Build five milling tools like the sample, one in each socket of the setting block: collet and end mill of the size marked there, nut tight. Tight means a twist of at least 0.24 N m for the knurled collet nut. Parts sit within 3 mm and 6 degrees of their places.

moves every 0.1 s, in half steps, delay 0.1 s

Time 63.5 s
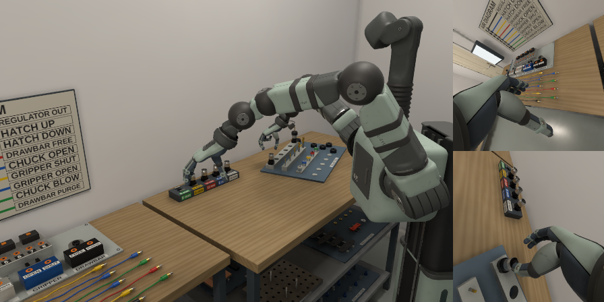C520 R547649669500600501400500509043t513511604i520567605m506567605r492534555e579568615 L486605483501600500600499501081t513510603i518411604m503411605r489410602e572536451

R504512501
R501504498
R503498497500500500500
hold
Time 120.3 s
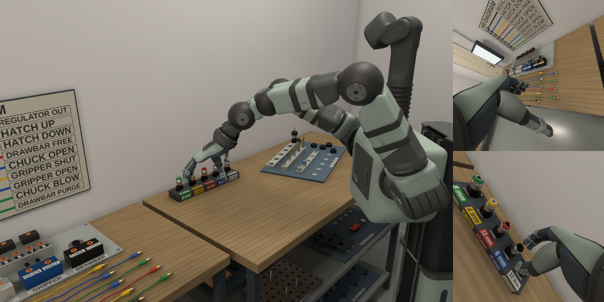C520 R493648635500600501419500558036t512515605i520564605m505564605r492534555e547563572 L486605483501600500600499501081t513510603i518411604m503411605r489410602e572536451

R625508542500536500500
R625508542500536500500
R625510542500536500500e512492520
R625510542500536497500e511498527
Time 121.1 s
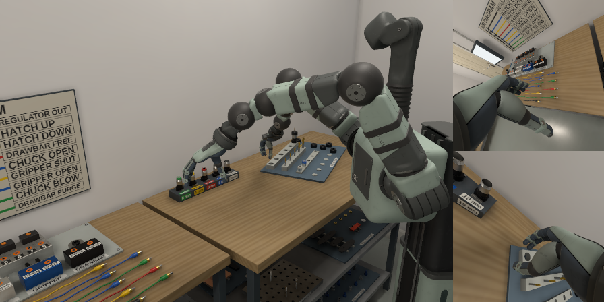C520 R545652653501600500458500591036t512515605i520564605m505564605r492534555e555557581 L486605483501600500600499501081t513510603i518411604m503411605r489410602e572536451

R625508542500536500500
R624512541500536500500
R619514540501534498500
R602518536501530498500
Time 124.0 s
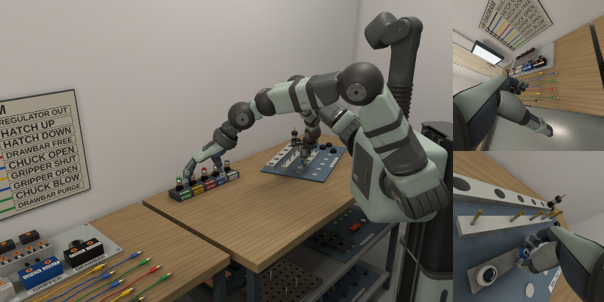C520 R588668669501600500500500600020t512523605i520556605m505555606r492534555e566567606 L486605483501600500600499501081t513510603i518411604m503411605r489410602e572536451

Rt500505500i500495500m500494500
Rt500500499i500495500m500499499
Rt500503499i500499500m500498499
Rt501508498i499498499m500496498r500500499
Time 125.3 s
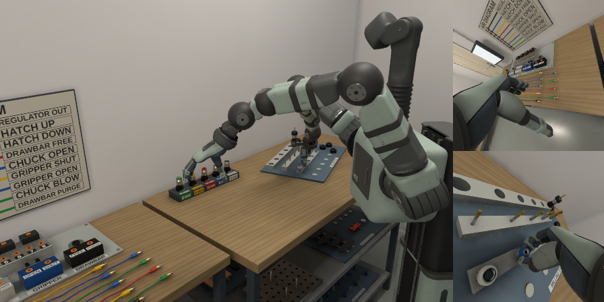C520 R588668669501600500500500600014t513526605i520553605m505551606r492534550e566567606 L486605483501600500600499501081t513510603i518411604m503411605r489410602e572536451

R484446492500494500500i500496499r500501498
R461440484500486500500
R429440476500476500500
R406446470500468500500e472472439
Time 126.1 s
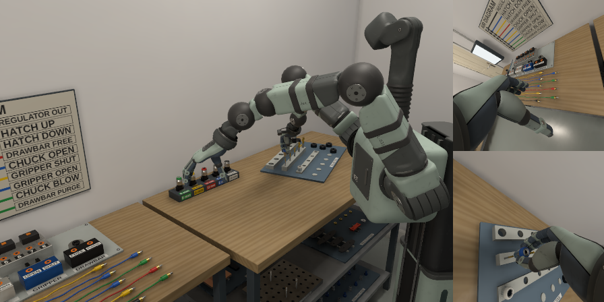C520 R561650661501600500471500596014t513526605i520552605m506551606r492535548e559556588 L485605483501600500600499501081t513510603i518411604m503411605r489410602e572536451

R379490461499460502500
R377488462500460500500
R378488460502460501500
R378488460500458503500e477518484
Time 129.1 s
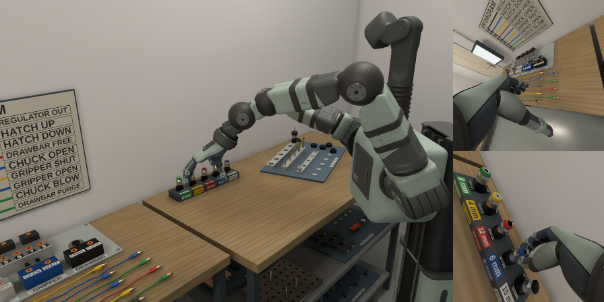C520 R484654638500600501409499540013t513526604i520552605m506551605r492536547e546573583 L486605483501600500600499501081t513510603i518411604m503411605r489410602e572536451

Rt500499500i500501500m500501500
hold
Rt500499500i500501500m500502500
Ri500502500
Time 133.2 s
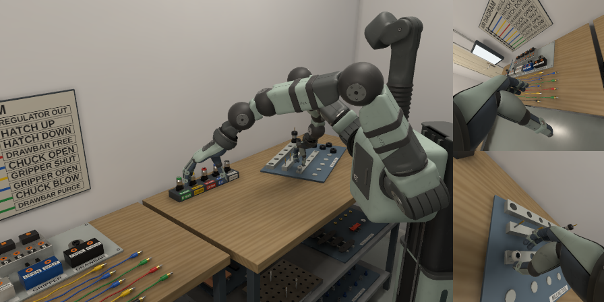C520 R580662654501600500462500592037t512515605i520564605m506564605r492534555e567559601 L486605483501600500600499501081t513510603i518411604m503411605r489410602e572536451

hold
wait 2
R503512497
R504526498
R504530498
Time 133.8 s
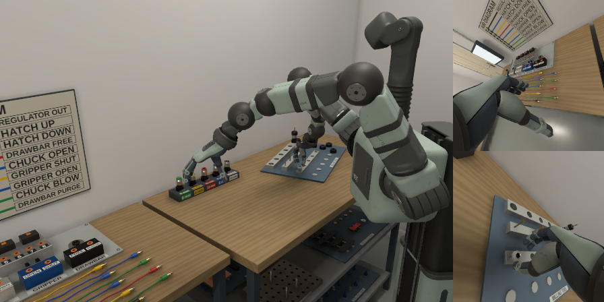C520 R580663654501600500462500592037t512515605i520564605m506564605r492534555e567560601 L486605483501600500600499501081t513510603i518411604m503411605r489410602e572536451

R503526500
hold
R503504497
hold
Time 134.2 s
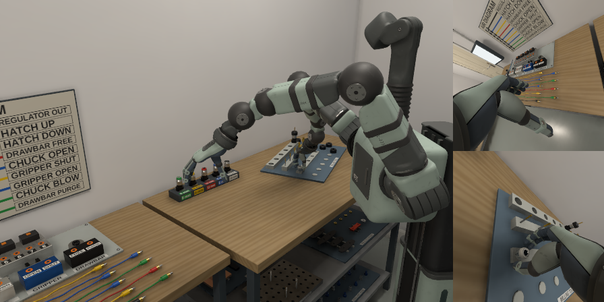C520 R580668654501600500462501592037t512515605i520564605m506564605r492534555e567563604 L486605483501600500600499501081t513510603i518411604m503411605r489410602e572536451

Rt500504500i500497500m500497500
Rt500506500i500495500m500496500
Rm500496500
Rt500505500i500495500m500496500
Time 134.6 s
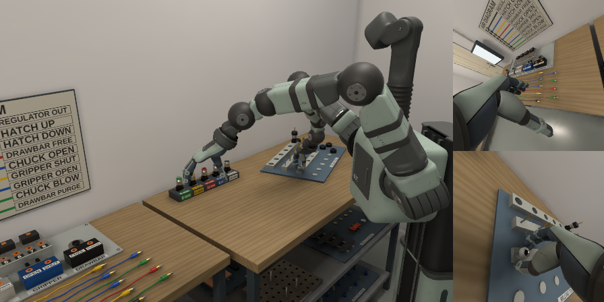C520 R580668654501600500462500592031t513518605i520562605m506562605r492534555e567563604 L486605483501600500600499501081t513510603i518411604m503411605r489410602e572536451

Rt500505500i500495500m500496500
Ri500495500m500496500
Rt500504500i500495500m500496500
Rt500505500i500495500m500496500
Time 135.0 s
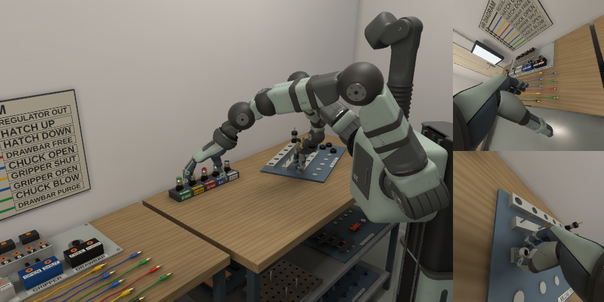C520 R580668654501600500462500592020t513524605i520555605m505557605r492534555e567563604 L486605483501600500600499501081t513510603i518411604m503411605r489410602e572536451

Rt500503500i500495500m500496500
Rt500499500i499500500m500496501
Rt500504499i499498499m499500500
Rt501509498i499497499m500499499r500500499
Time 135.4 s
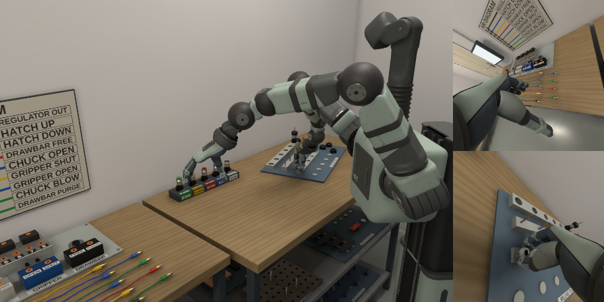C520 R580668654501600500462500592016t512524605i520552606m506553605r492534555e567563604 L486605483501600500600499501081t513510603i518411604m503411605r489410602e572536451

Rt501513496i499494498m500497498r500500497
hold
Ri499493498m500496498r500500498
Rt501510497m500495498r500500498
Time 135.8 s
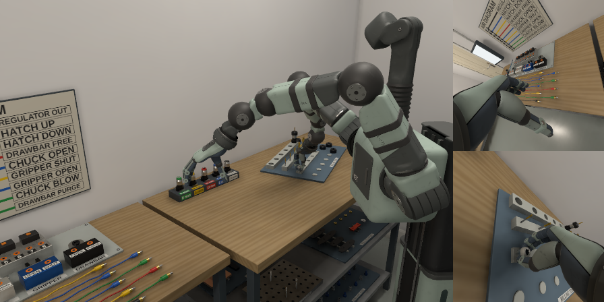C520 R580668654501600500462500592013t513527604i520553605m505553605r492534553e567563604 L486605483501600500600499501081t513510603i518411604m503411605r489410602e572536451

Rr500500498
hold
Rr500500498
R501486498
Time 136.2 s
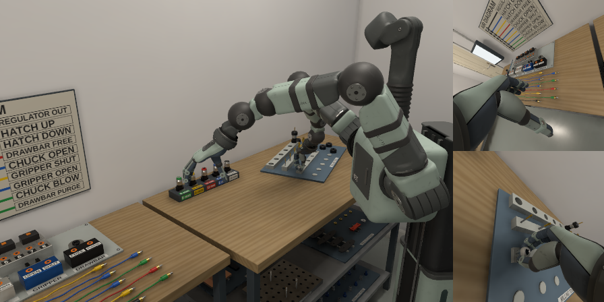C520 R580668654501600500462500592013t513527604i520552605m505553605r492534551e567563604 L486605483501600500600499501081t513510603i518411604m503411605r489410602e572536451

R501468498
R490450497500496500500r500501498
R471442494500492500500
R440444495500484500500
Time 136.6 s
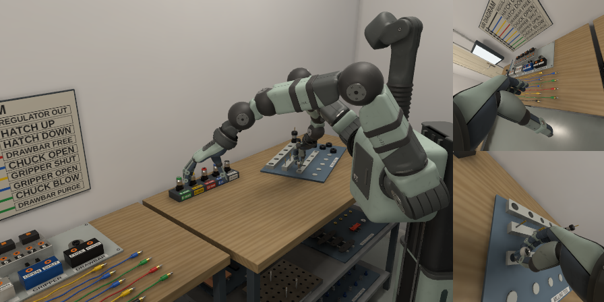C520 R577660654501600500459500591013t513527604i520552605m505553605r492535548e566558599 L486605483501600500600499501081t513510603i518411604m503411605r489410602e572536451

R408456493500476500500
R385466492500468500500r500501499
R375476492499466502500e467502461
R371480491499466502500
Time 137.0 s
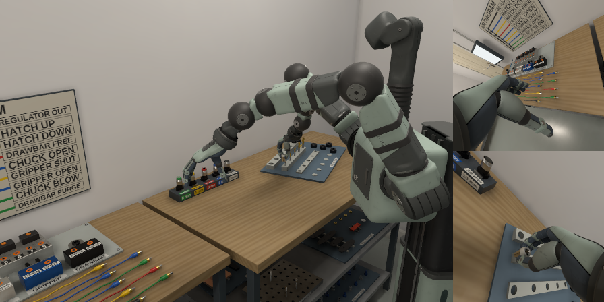C520 R555653653501600500441501581013t513527604i520552605m505553605r492536547e561555589 L485605483501600500600499501081t513510603i518411604m503411605r489410602e572536451

R370482489502464501500
R370480489502464501500
R371480491500466500500t501511497
R368480491500466500500
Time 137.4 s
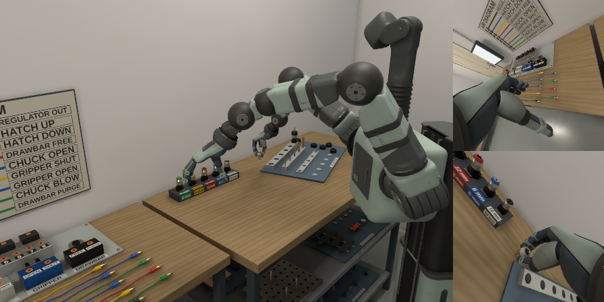C520 R530650651501600500425501566013t513527604i520552605m505553605r492536547e557557585 L486605483501600500600499501081t513510603i518411604m503411605r489410602e572536451

R368480491500464503500
R384484491500468503500
R403490493502474501500
R434500495502482501500
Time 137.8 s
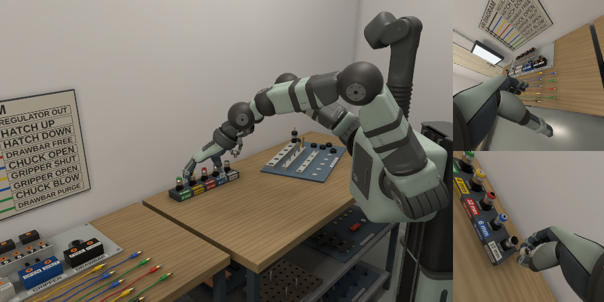C520 R504647649501600501411501546013t512527604i520552605m505553605r492536547e554562587 L485605483501600500600499501081t513510603i518411604m503411605r489410602e572536451

R467512496499490502500
R490516497499496502500
hold
R503500497502500501500
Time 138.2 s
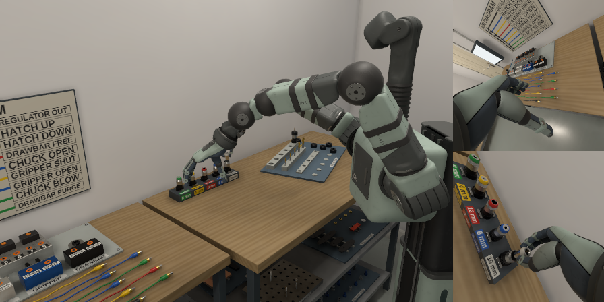C520 R497649649501600500408501540013t512527604i520552605m505553605r492536547e553568590 L486605483501600500600499501081t513510603i518411604m503411605r489410602e572536451

hold
hold
hold
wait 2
R503508500
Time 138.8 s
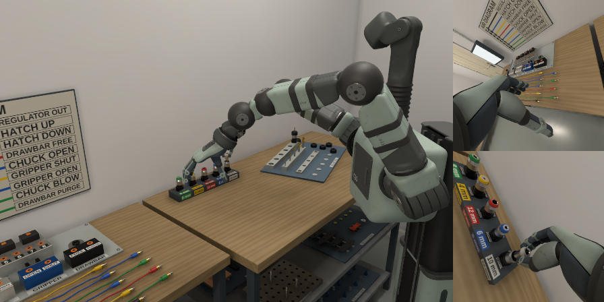C520 R497649649501600501408500540013t512527604i520552605m505553605r492536547e552568590 L486605483501600500600499501081t513510603i518411604m503411605r489410602e572536451

R503520500
R503526500
R503522500
R503512497
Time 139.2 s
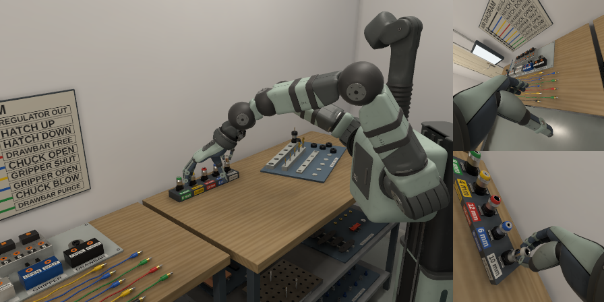C520 R497653649501600500409500540013t512527604i520552605m505553605r492536547e552570591 L486605483501600500600499501081t513510603i518411604m503411605r489410602e572536451

R503502497
hold
hold
R503502497t501509498i499495499
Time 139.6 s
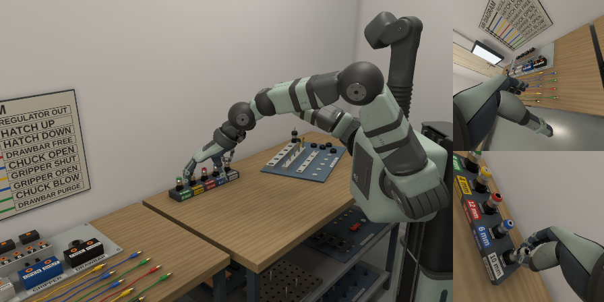C520 R497655649500600501408500540013t512527604i520552605m505552604r492536547e552571591 L486605483501600500600499501081t513510603i518411604m503411605r489410602e572536451

Rt500503500i500498500m500499500
Rt500500499i500501500m500501500
Rt500500499
Rt500500499i500501499m500502500
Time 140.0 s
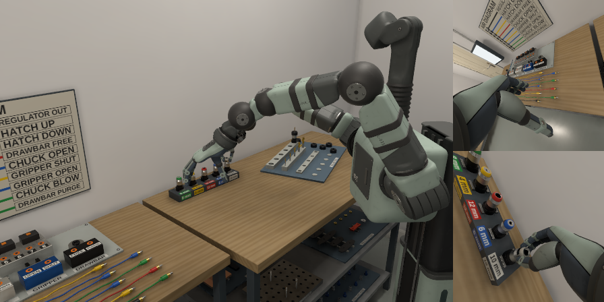C520 R497655649500600501408500540015t512525605i520552606m505552604r492536547e552571591 L486605483501600500600499501081t513510603i518411604m503411605r489410602e572536451

R503500497i500502500m500502501
Rt500498500i500504500m500505501
Rt500493500i500508500m500510501r500499502
Rt501492500m500513502r500499504
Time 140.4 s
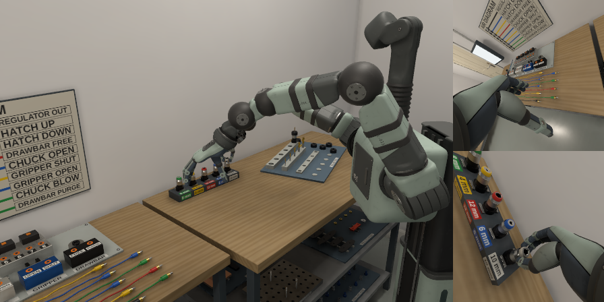C520 R497655649500600501409500540018t512524604i520555605m505553604r492536547e551571591 L486605483501600500600499501081t513510603i518411604m503411605r489410602e572536451

Rt501495500r500499504
Rm500502500r500499505
Rm500497500r500499504
Rr500499503
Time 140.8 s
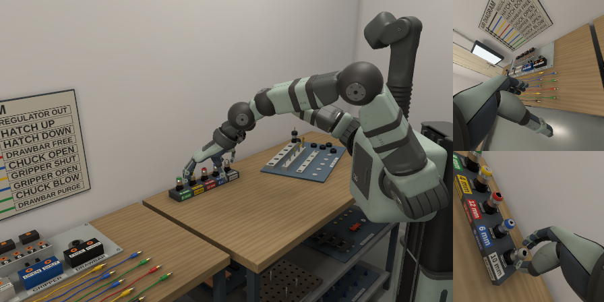C520 R497655649501600501409500540033t513517604i520561605m505565605r492534552e551571591 L485605483501600500600499501081t513510603i518411604m503411605r489410602e572536451

Rr500500502
hold
hold
R501478498e499498494
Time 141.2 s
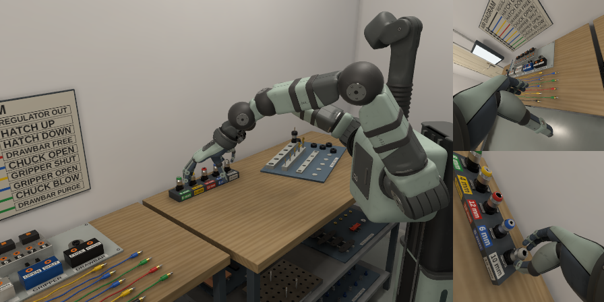C520 R497655649500600501409500540032t513517604i520562605m505562605r492534555e551571591 L486605483501600500600499501081t513510603i518411604m503411605r489410602e572536451

R503456497
R503430497
R504420498
R504430498
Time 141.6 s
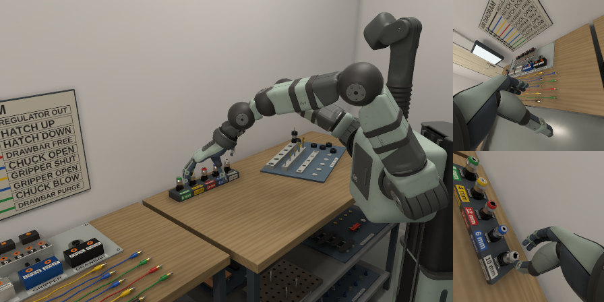C520 R497643649500600501409500540032t513517604i520562605m505562605r492534555e554565589 L486605483501600500600499501081t513510603i518411604m503411605r489410602e572536451

R503452497
R501476498
hold
hold
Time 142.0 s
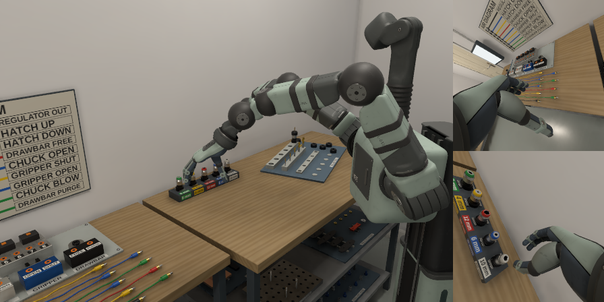C520 R497637649501600501409500540032t513517604i520562605m505562605r492534555e555562589 L486605483501600500600499501081t513510603i518411604m503411605r489410602e572536451

hold
hold
Rt500497501i499504501m500497498
Rt500489502i497513502m499486489
Rt500480500i495520500m499476473
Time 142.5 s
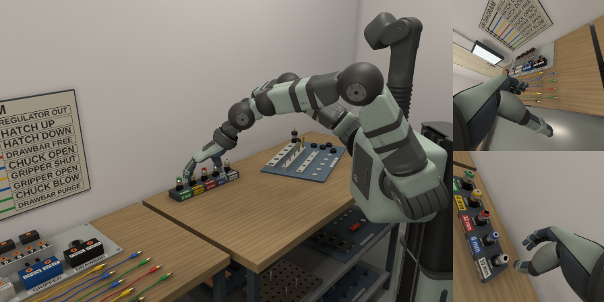C520 R497637649501600501409500540033t513516605i520563605m505561605r492534555e555562589 L486605483501600500600499501081t513510603i518411604m503411605r489410602e572536451

Rt500478498i494521498m500481466
Rt500483497i495514497m501491471
Ri497507498
Rm500500493
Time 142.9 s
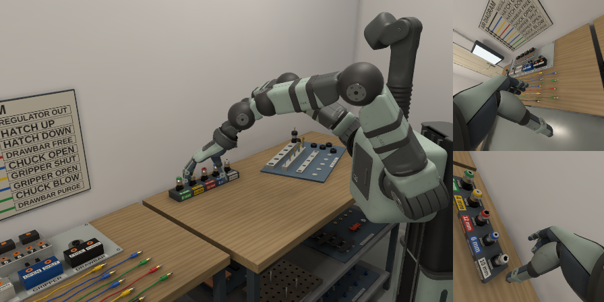C520 R497637649501600501409500540056t513493604i514587605m505537569r492534555e555562589 L486605483501600500600499501081t513510603i518411604m503411605r489410602e572536451

hold
R506498499t500506501i500499500
R522500508500508500500t500510501i500495501
R546504519500516500500t500512501i500493501
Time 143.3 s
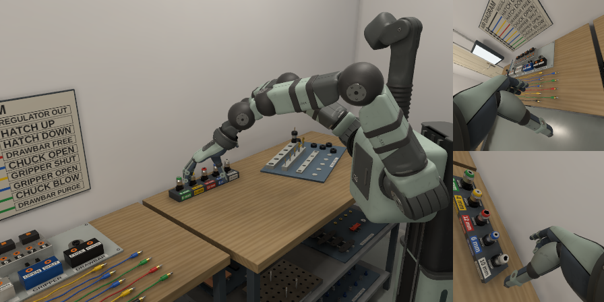C520 R497637650501600501409500541057t513493604i513588604m505537562r492534555e556562589 L486605483501600500600499501081t513510603i518411604m503411605r489410602e572536451

R578508535500528500500t500512500i500491501
R602510549500536500500t500511500i500490500
R618514557500542500500t500511500i500489500
R623516561500544500500t500511500i500489500e515494517
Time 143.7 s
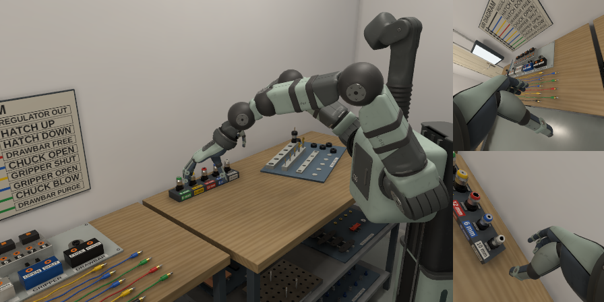C520 R511639657501600500417500556039t513506604i513577605m505537562r492534555e558559589 L486605483501600500600499501081t513510603i518411604m503411605r489410602e572536451

R624516560500544500500t500512500i500490500e514500521
R625514562501544498500i500490500
R624514560501546498500t500499500i500492500
R624514560500546500500t500501500
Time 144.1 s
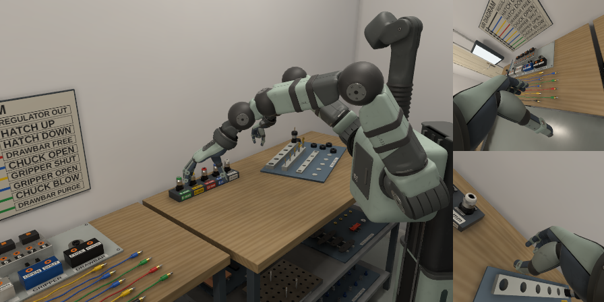C520 R537643670501600500439500579019t513519604i513564605m505537562r492534555e562558594 L486605483501600500600499501081t513510603i518411604m503411605r489410602e572536451

R626516561500546500500t500499500i499500500
R625516562500544500500t500504500i500498500
R617518559501542498500t500502500i500497500
R605520552501538498500t500506499i501492499m500500499r500500499
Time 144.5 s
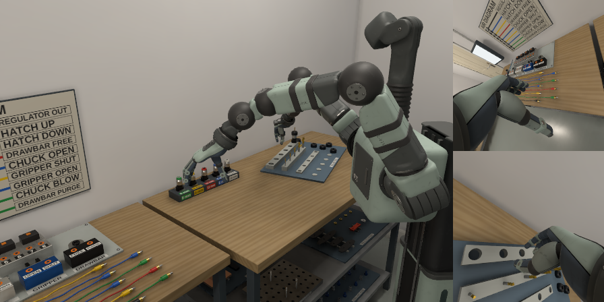C520 R565647685500600500472500596016t513520604i513560605m505537562r492534555e571561605 L486605483501600500600499501081t513510603i518411604m503411605r489410602e572536451

R579534539501528498500t500501500i500498500m500500501r500500501
R549548522500518500500t500503500i500498500m500500501r499500500
R522550508t500499500i499502500r500500501
R507542501t500499500
